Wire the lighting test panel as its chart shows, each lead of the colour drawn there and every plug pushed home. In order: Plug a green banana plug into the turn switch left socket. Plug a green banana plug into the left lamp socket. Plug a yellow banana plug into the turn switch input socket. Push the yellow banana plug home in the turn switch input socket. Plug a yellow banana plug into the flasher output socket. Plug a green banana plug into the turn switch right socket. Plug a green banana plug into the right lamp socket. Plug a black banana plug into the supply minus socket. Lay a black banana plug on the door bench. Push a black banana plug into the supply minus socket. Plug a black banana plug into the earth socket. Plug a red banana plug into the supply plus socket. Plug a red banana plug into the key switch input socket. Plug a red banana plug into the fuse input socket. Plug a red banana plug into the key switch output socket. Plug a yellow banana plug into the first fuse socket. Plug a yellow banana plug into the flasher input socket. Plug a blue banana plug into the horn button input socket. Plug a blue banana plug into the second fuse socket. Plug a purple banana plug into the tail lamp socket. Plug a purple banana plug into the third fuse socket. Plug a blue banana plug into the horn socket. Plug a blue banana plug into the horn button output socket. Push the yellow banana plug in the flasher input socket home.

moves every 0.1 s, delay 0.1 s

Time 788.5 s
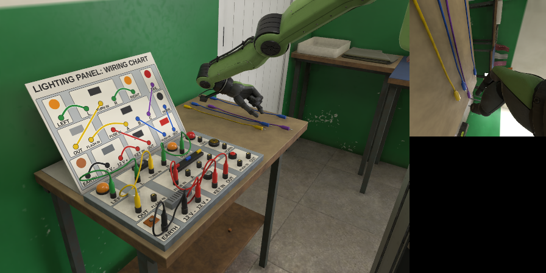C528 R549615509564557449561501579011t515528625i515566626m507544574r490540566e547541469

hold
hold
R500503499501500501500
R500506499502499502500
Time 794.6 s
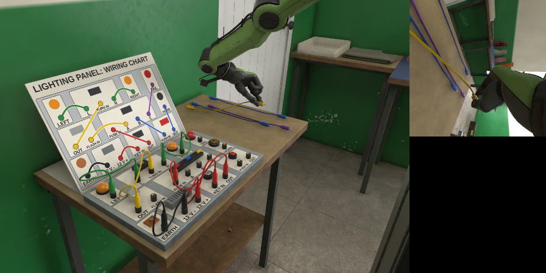C528 R548604509557566452565498576001t515536625i516558627m507545563r490543555e544523468

R501479499e499478499
R501484498e499481498
hold
hold
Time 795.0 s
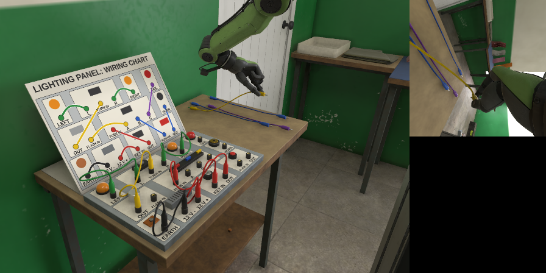C528 R548596509557567452565498576001t515536625i516558627m507545563r490543555e544514468

hold
R499499501
hold
hold
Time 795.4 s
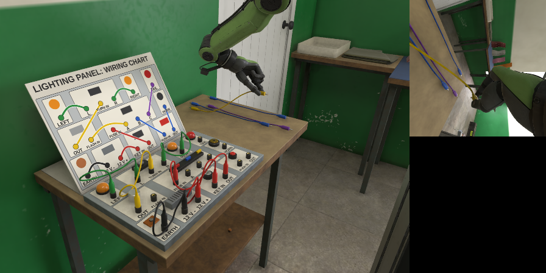C528 R548595509557567453565498576001t515536625i516558627m507545563r490543555e544513468

hold
hold
R499499501499499500500
R499499502498496499500
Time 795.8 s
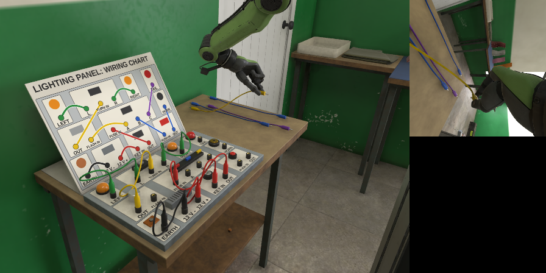C528 R548595509557567453565498576001t515536625i516558627m507545563r490543555e544513468

R498497505496493498500
R498495506494489498500
R497493509493486498500
R497492509493484498500
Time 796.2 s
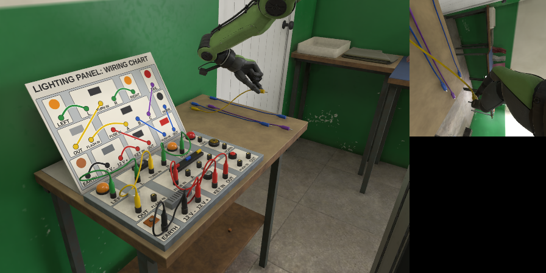C528 R547594511563563455557502582001t515536625i516558627m507545563r490543555e548517468

R497491509494483498500
R497490510494483498500
R497490510495482499500
R496490509496482499500
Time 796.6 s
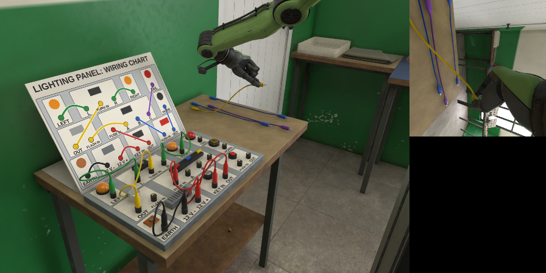C528 R546590515575558467535509593001t515536625i516558627m507545563r490543555e558521471

R496489507497482499500
R496487507498482500500
R496486507500481500500
R496485506501481500500
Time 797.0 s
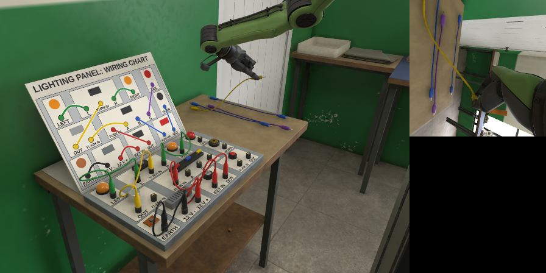C528 R544585519582556486508513599001t515536625i516558627m507545563r490543555e568523475

R497483504501482500500
R497481503502482500500
R498479501503482500500
R499478499504482500500
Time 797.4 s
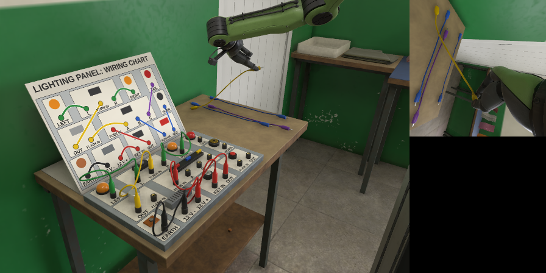C528 R543578522582556510480511597000t515536625i516558627m507545563r490543555e579522481

R501477498505483500500t502519494i503481494
R502476497506483500500t502518494i503483494
R504475496506483499500t501517494i503482494
R504474495507483499500t502518494i504480493
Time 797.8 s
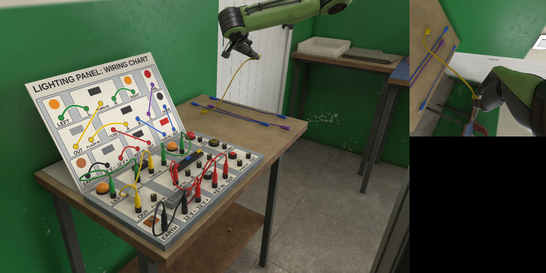C528 R542568522576555535455504589000t515537625i515559627m507545563r490543555e589515488

R504474495507483499500t501516494i503482494
R504473495508484499500t502519493i503479492
R501472496508485498500t502522491i502476490
R497472497509486498500t503520493i503478492
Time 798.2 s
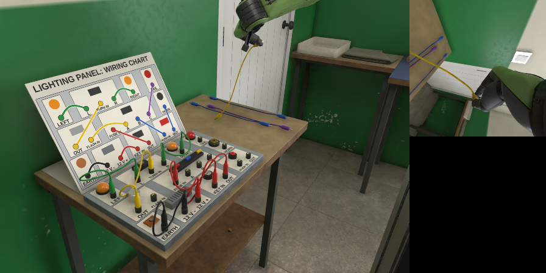C528 R543556521564549559434496575000t515537625i516558627m507545563r490543555e595501497

R493474500509488499500t503517494i502481493r500501500
R490477504508490500500t503516495i501482494
R487478508508492502500t503516494
R486478509508494503500
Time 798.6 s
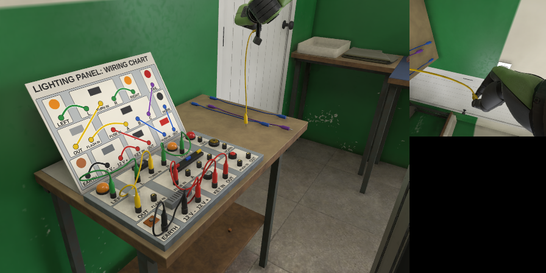C528 R540545522552539576421489560000t515537625i515558627m507545563r490543555e590485503

R485480509508496504500
R486483509507498504500
R490489506505499503500
R494493504503499502500
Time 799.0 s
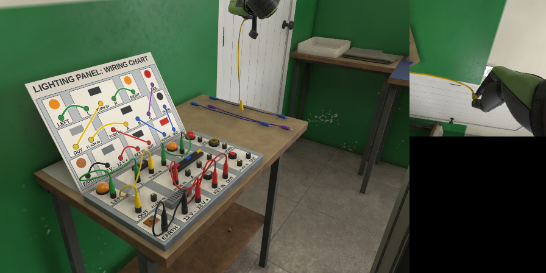C528 R534536526544533583418478552000t515537625i515559627m507545563r490544555e583475504

hold
hold
hold
hold
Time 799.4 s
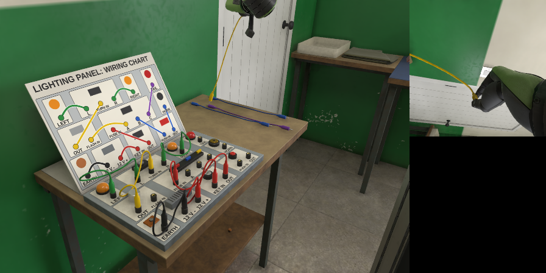C528 R532534527543531585418475551000t515537625i515559627m507545563r490544555e581474504

hold
hold
hold
hold
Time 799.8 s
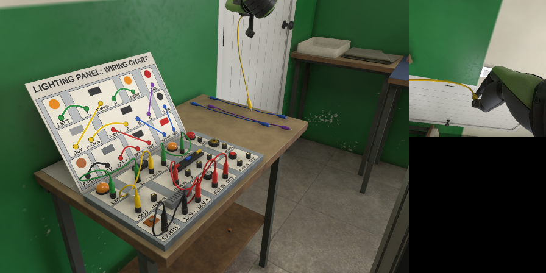C528 R532534527543531585418475551000t515537625i515559627m507545563r490544555e581474504

hold
hold
hold
hold
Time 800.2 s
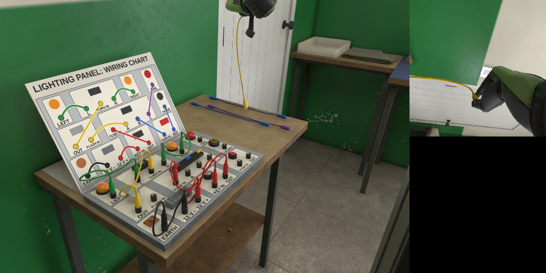C528 R532534527543531585418475551000t515537625i515559627m507545563r490544555e581474504

hold
hold
hold
hold
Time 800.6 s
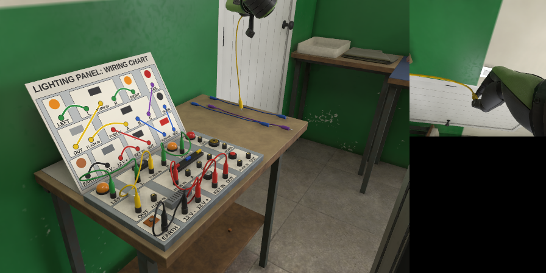C528 R532534527543531585418475551000t515537625i515559627m507545563r490544555e581474504

hold
hold
hold
hold
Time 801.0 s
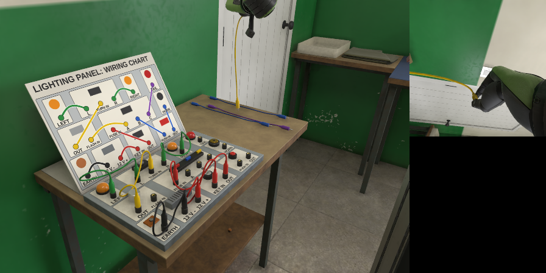C528 R532534527543531585418475551000t515537625i515559627m507545563r490544555e581474504

hold
hold
hold
hold
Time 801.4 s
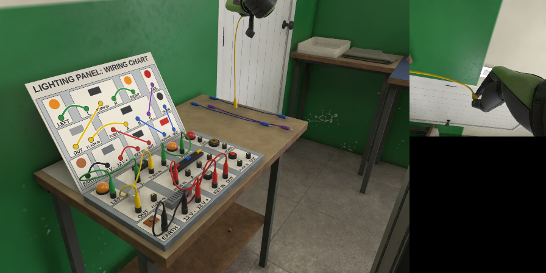C528 R532534527543531585418475551000t515537625i515559627m507545563r490544555e581474504

hold
hold
hold
hold
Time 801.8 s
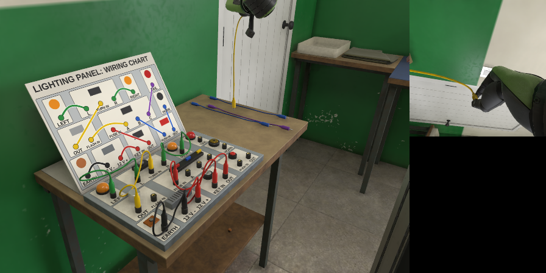C528 R532534527543531585418475551000t515537625i515559627m507545563r490544555e581474504

hold
hold
hold
hold
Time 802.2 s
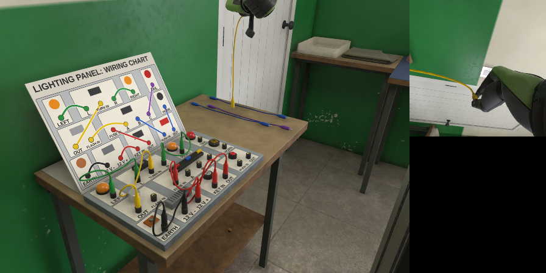C528 R532534527543531585418475551000t515537625i515559627m507545563r490544555e581474504

hold
hold
hold
hold
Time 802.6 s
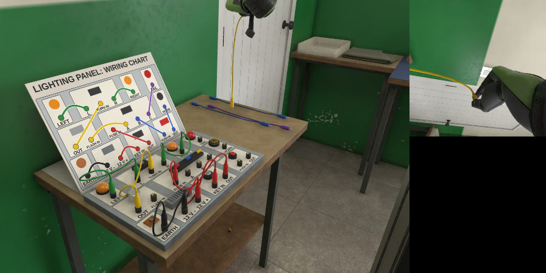C528 R532534527543531585418475551000t515537625i515559627m507545563r490544555e581474504

hold
hold
hold
hold
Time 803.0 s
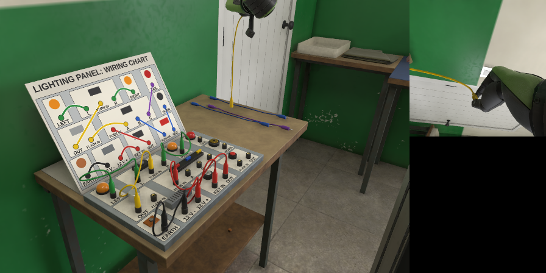C528 R532534527543531585418475551000t515537625i515559627m507545563r490544555e581474504

hold
hold
hold
hold
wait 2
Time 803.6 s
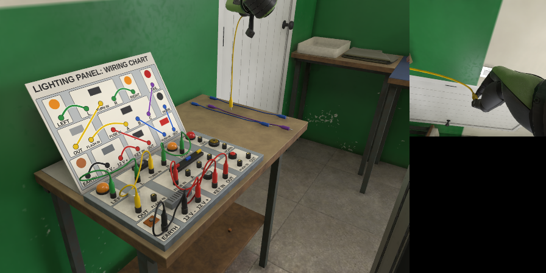C528 R532534527543531585418475551000t515537625i515559627m507545563r490544555e581474504

B500500495
B500500482
B500500466
R502500501 B500500457
B500500461
